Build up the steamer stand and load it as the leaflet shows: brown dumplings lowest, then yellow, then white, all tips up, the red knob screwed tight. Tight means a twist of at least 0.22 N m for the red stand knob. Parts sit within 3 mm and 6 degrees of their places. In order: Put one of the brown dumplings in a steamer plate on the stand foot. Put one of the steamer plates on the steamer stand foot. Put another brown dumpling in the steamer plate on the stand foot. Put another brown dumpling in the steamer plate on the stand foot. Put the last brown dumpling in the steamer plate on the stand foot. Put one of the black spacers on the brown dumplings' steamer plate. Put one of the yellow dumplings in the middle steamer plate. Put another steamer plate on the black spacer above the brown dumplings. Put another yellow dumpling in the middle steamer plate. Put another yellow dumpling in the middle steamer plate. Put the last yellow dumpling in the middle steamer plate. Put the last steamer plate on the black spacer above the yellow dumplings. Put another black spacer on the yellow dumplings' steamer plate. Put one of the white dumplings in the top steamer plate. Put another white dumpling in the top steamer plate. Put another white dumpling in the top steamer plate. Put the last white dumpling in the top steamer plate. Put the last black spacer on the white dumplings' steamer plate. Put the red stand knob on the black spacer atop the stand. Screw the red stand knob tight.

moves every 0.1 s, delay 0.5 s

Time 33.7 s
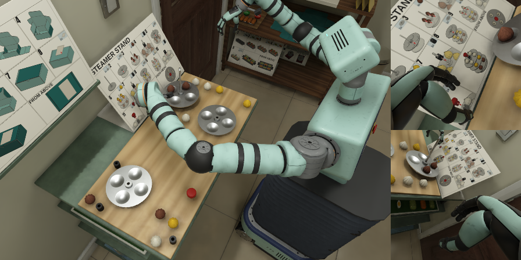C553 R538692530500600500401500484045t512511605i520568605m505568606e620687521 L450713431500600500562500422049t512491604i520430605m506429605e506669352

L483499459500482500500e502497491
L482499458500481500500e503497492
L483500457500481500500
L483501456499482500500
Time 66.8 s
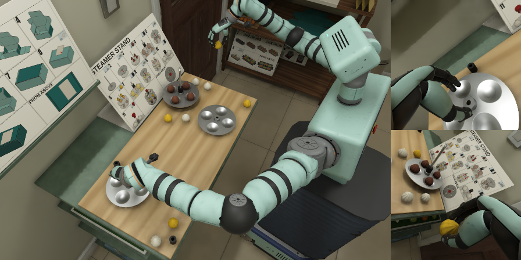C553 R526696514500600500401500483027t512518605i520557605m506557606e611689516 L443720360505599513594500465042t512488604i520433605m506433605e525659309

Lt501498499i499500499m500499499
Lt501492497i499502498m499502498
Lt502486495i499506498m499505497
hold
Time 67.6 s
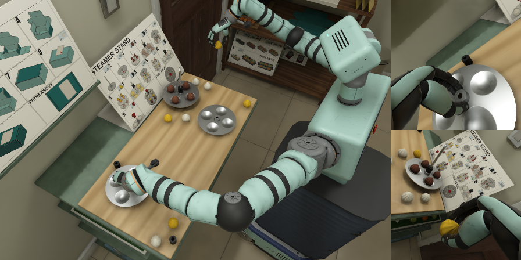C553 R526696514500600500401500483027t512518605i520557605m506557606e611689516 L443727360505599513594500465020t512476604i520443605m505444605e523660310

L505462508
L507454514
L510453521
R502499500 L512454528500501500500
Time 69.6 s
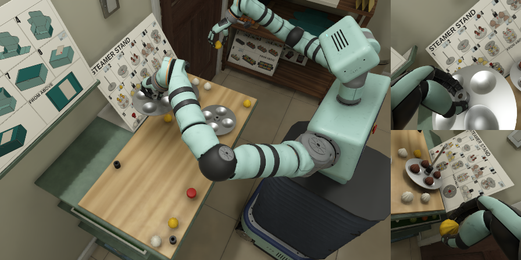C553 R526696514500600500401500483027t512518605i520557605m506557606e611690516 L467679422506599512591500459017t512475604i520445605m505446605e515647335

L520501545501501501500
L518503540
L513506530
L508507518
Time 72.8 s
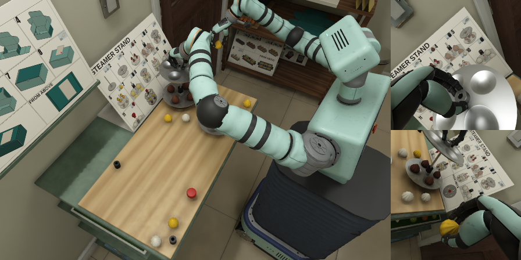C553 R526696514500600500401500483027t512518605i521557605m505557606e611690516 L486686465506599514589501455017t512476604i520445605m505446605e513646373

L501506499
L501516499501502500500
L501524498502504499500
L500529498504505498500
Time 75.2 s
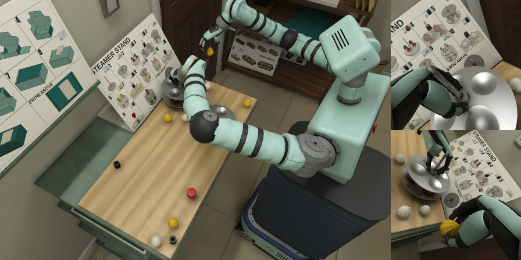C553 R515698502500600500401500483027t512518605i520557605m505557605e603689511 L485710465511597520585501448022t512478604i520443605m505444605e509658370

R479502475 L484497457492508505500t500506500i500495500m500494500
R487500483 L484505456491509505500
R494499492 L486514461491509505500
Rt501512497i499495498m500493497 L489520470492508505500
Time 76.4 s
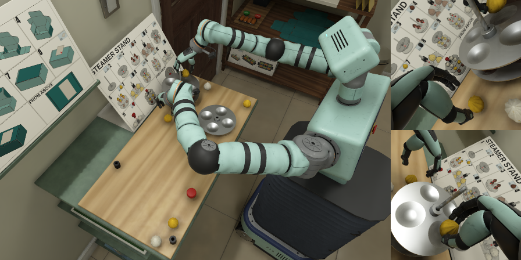C553 R490704477500600500401500483027t512518604i521557605m505557605e583683488 L473717435500600501573500431049t512491604i520430605m505430605e508659347

L502498501
L502498502
hold
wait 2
R503504500t501511498 L502504500
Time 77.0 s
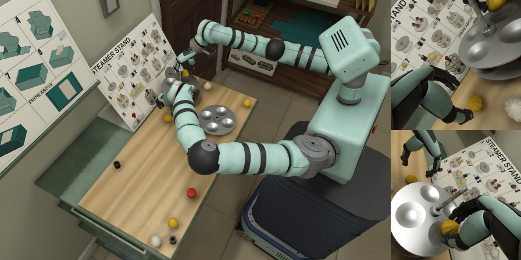C553 R490704476500600500401500483026t512518604i521557605m505557605e582683487 L473717435500600501573500432049t512491604i520430605m505430605e508660346

R504510500t501510498i498496499m500494498 L502512500499500500500
R503511501t501509499 L501518500
R502509501t501507499i499497499m500496499 L501520500499500501500t500496500i500503500m500502500
R502504500t500502500i500499500m500499500 L502517500t500491500i500509500m500508500
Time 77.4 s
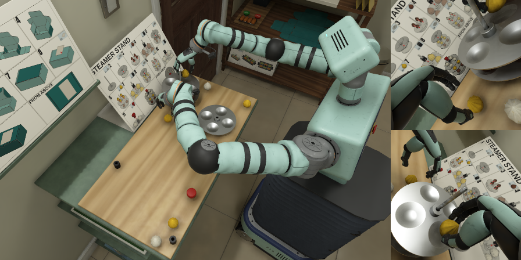C553 R490704476500600500401500483026t512518604i521557605m505557605e582683487 L473717435500600501573500432049t512491604i520430605m505430605e508660347

R502500499t500500499i501500500m500501500 L502511500t500487500i500512500m500511500
Rt500499500i501501500m500501500 L502504499t500489500i500512500m500511500
Rt500499500i500502500m500502500 L502500499t500499500i501500500m500500501
Rt500498500i500503500m500503500 Lt501497500i500501500m500499500
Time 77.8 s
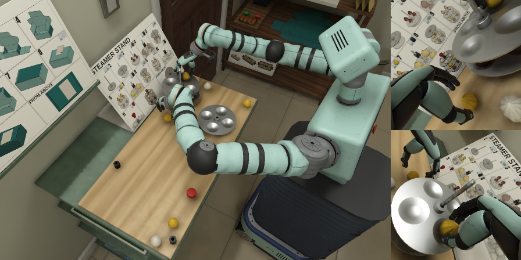C553 R491709477500600500401500483027t512518605i520557605m505557605e583686488 L473723435500600500573500432049t512491604i520430605m505430605e507662348

R503497500t500495500i500507500m500507500 Lt501492498i499502499m500501499
R504490500t500494500i500508500m500508500 Lt501491498i499504499m500504498
R506482499t500496500 L501497501t501490498i499506499m500506499
R513478496t500499500i499503500 L501489501
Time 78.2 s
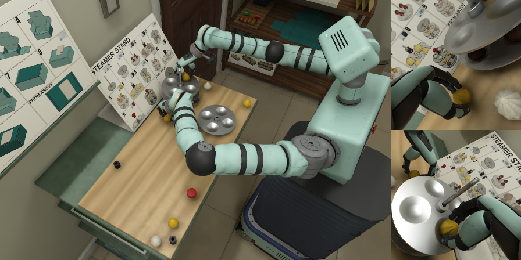C553 R491710476500600500401500483030t512516604i521558605m505558606e583687488 L473728435500600499573500432028t512481604i520441605m505440605e507665348

R522479493500498500500i499502500 L502479501
R534487491500494500500t500497500i499504500m500503500 L503469503500503500500t500491498
R543495488500491500500 L502461507500506500500m500504499
R546503487499490499500 L502459514500509500500
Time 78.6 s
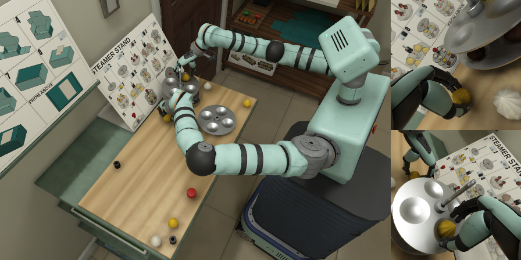C553 R491707476500600500401500483042t512511605i521565605m505566606e583687488 L473728435500600499573500432027t513480604i520440605m505439604e507665348

R547509487499488499500 L503461521500511500500
R546513486499487499500 L503469529500512500500e500493526
R546514486499487498500 L503478535500512500500e500497534
R546515486499486498500 L504488541500512500500
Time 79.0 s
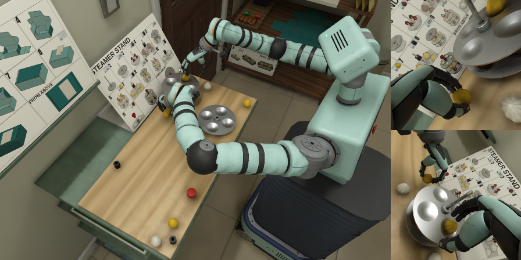C553 R502701473499600501403499478047t512510605i520569605m505569606e587688495 L473718436500600499571500429027t513480604i520440605m505440605e507662348

R546515486500486499500e524520511 L504496544501512501500
R546516486500487499500e524521509 L504503541501510501500
R545515486499489498500e525518509 L503505536501507501500
R543513486499490498500e523514508 L503503527501504501500
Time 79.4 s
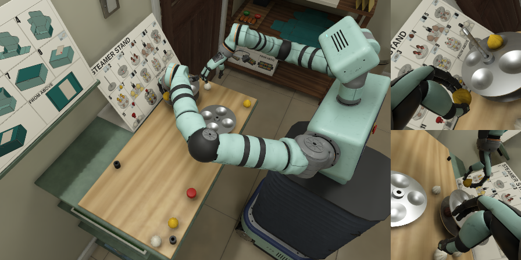C553 R522705467498600500408499461050t512508605i520571605m505570606e598697504 L474704446500600499558499418027t512480604i520441605m505440605e508657354

R539510487500492499500e521511507 L503502517
R530505490e516507505 L501500507
R521502493 L501499501
R511501496499499499500
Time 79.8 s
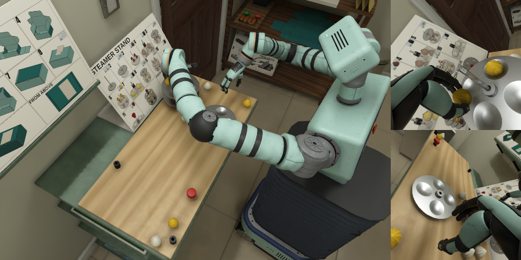C553 R544713460499600500418499443050t512508605i520571605m505570606e612707511 L475703467500600500543500410027t512480604i520441605m505440605e509661376

R504499498
hold
L501499499
hold
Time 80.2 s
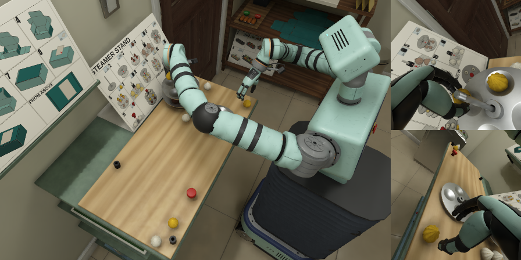C553 R556716456499600500422499437050t512508605i520571605m505570606e619710513 L475704472500600500542500409027t512480604i520441605m505440605e511662381

hold
R501499499 L501498498
R500499499 L501498497
hold
hold
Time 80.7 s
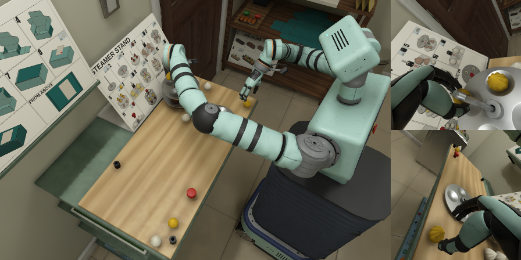C553 R558716455500600499423499437050t512508605i520571605m505570606e620711514 L475704472499600500542500409027t512480604i520441605m505440605e510662381

hold
R501505499 L502504499
R501512499501500499500 L502510499
R501518500 L502511499
R501520500t500503500i500497500m500497500 L501508500t500493499i500504500m500503499
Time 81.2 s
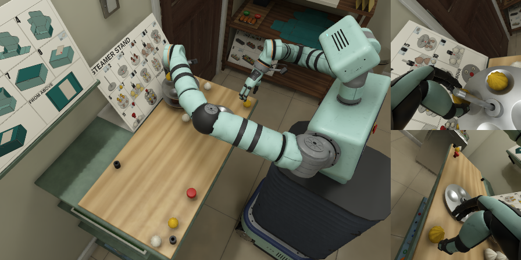C553 R557717455500600499423499437050t512508605i520571605m505570606e620711514 L475704471499600500542500409027t512480604i520441605m505440605e510662380

R501517500t500509500i500492500m500491500e507519492 L501505499t500498500i500501500m500501500
R501512499t500512500i500488500m500487500 L502501499t500501500i500499500m500499500
R501505499t500512500i500488500m500488500 Lt500501500i500498500
Rt500506500i500495500m500494500 Lt500502500i500498500m500498500
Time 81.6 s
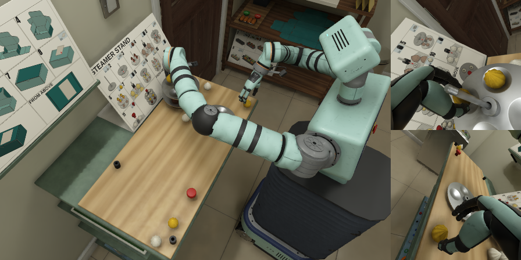C553 R557721455500600500423500437050t512508605i520571605m505570606e621712513 L476707471500600500542500409027t512480604i520441605m505440605e510663380

Rt500499500i500497500m500498499 Lt500502500i500497500m500497500
Rt501504499m500496498 L501497499t500506500i500494500m500494500
Rt501509498i500497499m500495498 L501490496t501506500m500495500
Rt501512497i500496499m500494498 L502481490t501502500i500499500m500499500
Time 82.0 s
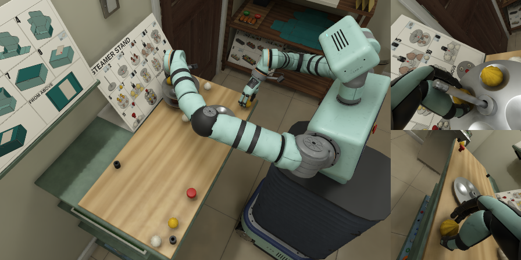C553 R558728455501600500423500437032t512516605i520562606m505560606e624719510 L476710471499600500542500409029t512481604i520440605m505439605e510665380

R499490499 L503478476t501506500i500495500m500496500
R494481499t500512498i499494499m500493498 L503480463t500505500
R484476500t500511498 L503486452
R474473501 L504493447e498492450
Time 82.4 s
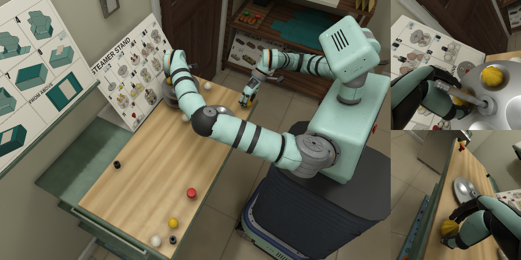C553 R557728455501600500423501437029t513517605i520558606m505558606e624720510 L476709471499600500542500409037t512485604i520435605m505434605e510665380

R465474502 L504498445
R459477503e467483487 L504500446499501499500
R457480503e467486483 L504503446
R456483503 L504504445
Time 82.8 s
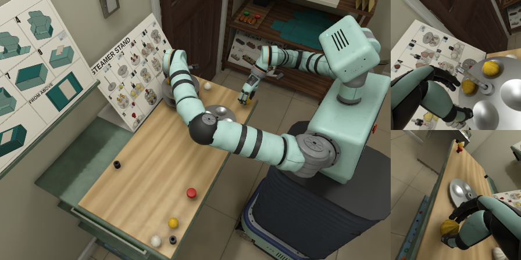C553 R555723456500600500423501437027t513518604i520557605m505558606e621716511 L476701459499600501542501409047t513490604i520430605m505430605e508660369

R455485504 L504505445499500499500
R455487504 L504506446
R455489504 L504506447
R454490504 L505506447
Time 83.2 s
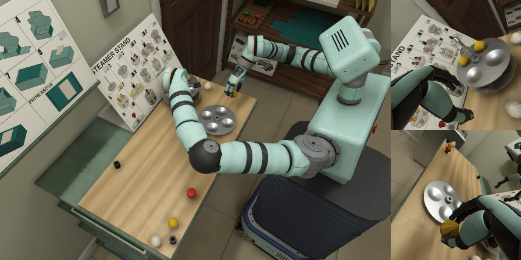C553 R539713457501600500423501437027t513518605i520557605m506558606e608707509 L477701436499600501541501409049t513492604i520429605m505430605e508657346

R457492504 L505507447
R463494503501500502500 L504508446
R472496502 L504508446
R482498502 L504508447
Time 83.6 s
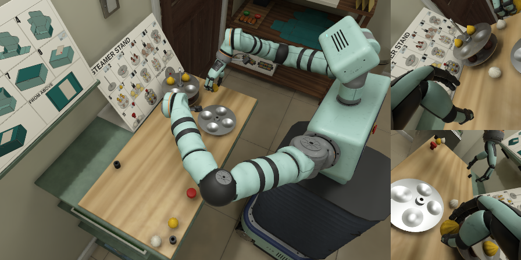C553 R518707459502600500423501436027t513518605i520557605m506558606e595699500 L478704412499600500541501409049t513492604i520429605m505430605e515658325

R492499502 L504508447
L505507447
Rt500510498i500497499 L505507447499500499500
R502498501t500508498m500495498 L504507448e523500486
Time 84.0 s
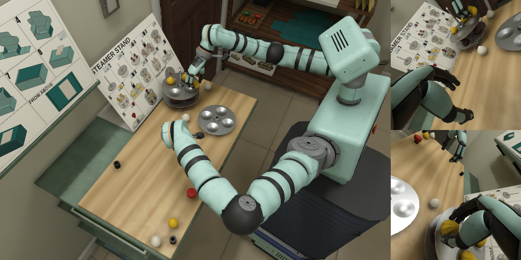C553 R500704460502600500423501436027t513518605i520557605m506558606e583688488 L480708388499600500541501409049t513492604i520429605m505430605e527656308

L503507447
L504507447
Rm500495499 L504505449
L504503454
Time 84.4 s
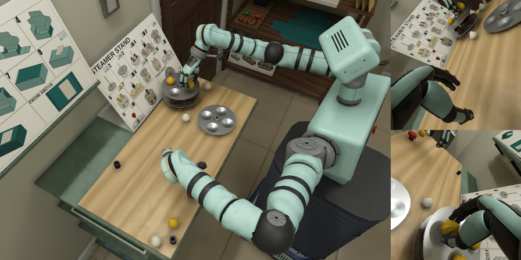C553 R496704460501600500423501436027t513518605i520557605m506558606e580685483 L481712365499600500541500409049t513492604i520429605m505430605e542652297

L504501464
L503500474
L502499486
hold
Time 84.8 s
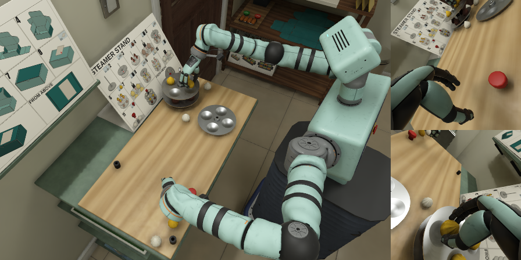C553 R496704460500600500423501436027t513518604i520557605m506558605e581684483 L482716341500600500541500409049t513492604i520429605m505430605e553652291

hold
hold
hold
hold
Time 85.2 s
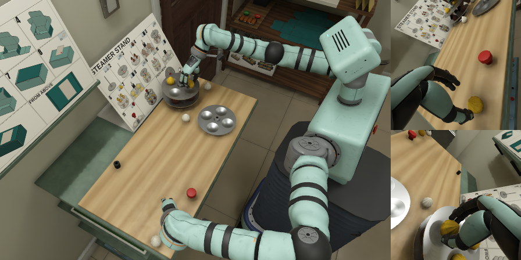C553 R496704460500600500423501436027t513518604i520557605m506558606e581684483 L483717327500600500541500409049t513492604i520429605m505430605e559653289

R503498500 L501498502
hold
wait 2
R502504500 L502504500
R502510500 L502511500
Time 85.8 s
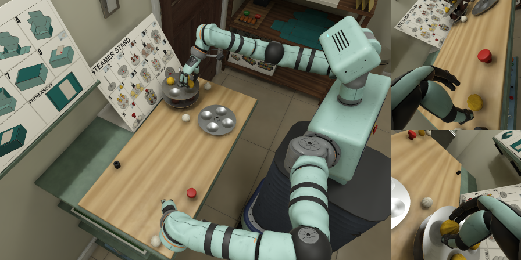C553 R496704460500600501423501436027t513518604i520557605m506558606e581685483 L483717327500600500541500409049t513492604i520429605m505430605e559653289

R502511500 L502517500
R502510500t500507499i500498500m499496499 L502520500t500496500i500503500m500503500
R502505500t500502500i500499500m500499500 L502516501500500501500t500490500i500508500m500508500
R502501500t500499500i500501500m500501500 L501510501t500487500i500512500m500512500e495507500
R502499500t500499500i500501500 L501504500t500488500i500512500m500512500
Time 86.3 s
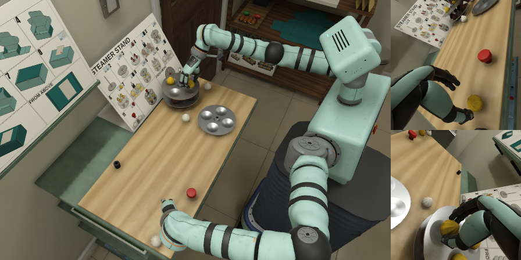C553 R496705460500600501423501436027t513518604i520557605m506558606e581685483 L483718327500600500541499409049t513492604i520429605m505430605e558653289

Rt500498500i500502500m500502500 Lt500498500i500502500m500501500
Rt500498500i500503500m500503500 Lt501495499i499502499m500502499
R503497499t500494500i500507500m500507500 L502499500t501490498i499503499m500503498
R507493496i500508500m500508499 Lt501490498i499505499
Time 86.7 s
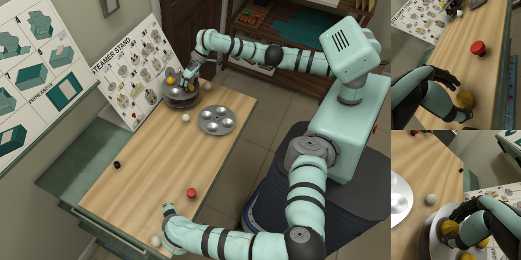C553 R496710460500600501423501436028t513517604i520557605m505558606e581688484 L483726327500600500541500409043t513488604i520432605m505432605e556654289

R511489492500502500500t500497500m500506499 L502497502t501490498i500506499m500506499
R514490489499508499500 L501492508
R517494486498513499500 L501487516
R517497486498516499500 L501484528i499506499
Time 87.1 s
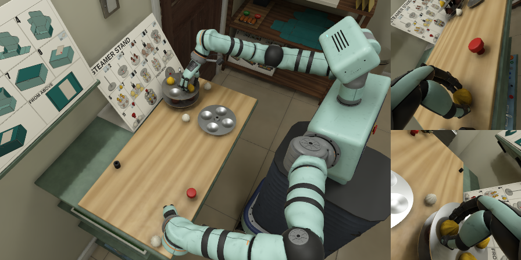C553 R496710460500600501423501436032t512515604i520559605m506561606e581688484 L483728327500600500541500409029t513482605i520439606m505439605e556656289

R516498487497517499500t500501500m500498500 L500483539t500490498e489499504
R515499488497518499500e505510504 L500485546
R515500488498518499500 L500485549501500500500
R514501489498518499500 L500486550
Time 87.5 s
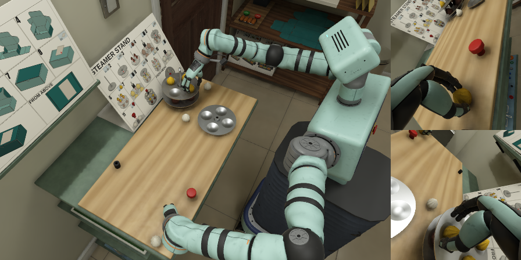C553 R500707457501600500419501441044t512511604i520567605m506568605e583690486 L483727328500600500541500409027t513480604i520440605m505441605e556655289

R513500490497518499500 L500487551
R514501490497517500500 L501488550
R514502489498517500500 L501488550
R514502489498518500500 L501488550
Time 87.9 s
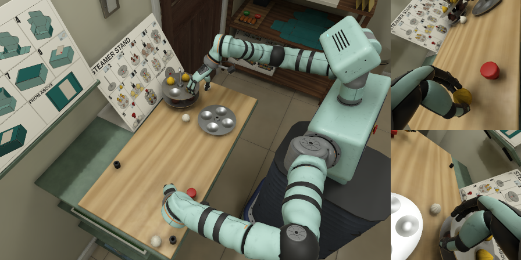C553 R506706451501600497407500464043t512512604i520567605m506567605e586694491 L483721344500600499541499409027t513480604i520440605m505441605e552654291

R514502489497518500500 L500489551
R514503489497518500500 L500490551
R514504489498518500500 L500490551
R516506488498517500500 L500489551
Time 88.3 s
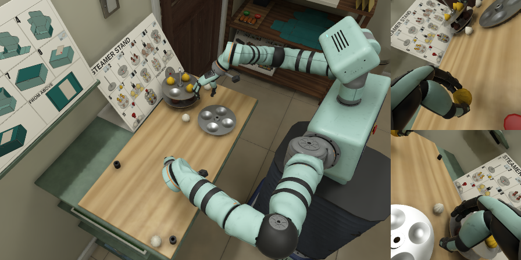C553 R512708446500600493400500490042t512512604i520567605m506566605e588696492 L482716366500600500541500409027t512480604i520440605m505441605e542654296

R516509487498516500500 L501490550e472501538
R513510489498512500500 L501491551
R509510493499507500500 L500491551
R506506496 L500492551
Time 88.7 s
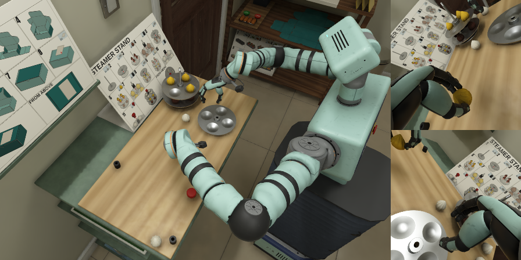C553 R517709441497599490402499518042t512512604i520567605m506566605e588696492 L482712389500600500541499409027t512480604i520440605m505441605e529656306

L500492550
L500492550
L500493550
L500494548t502489497
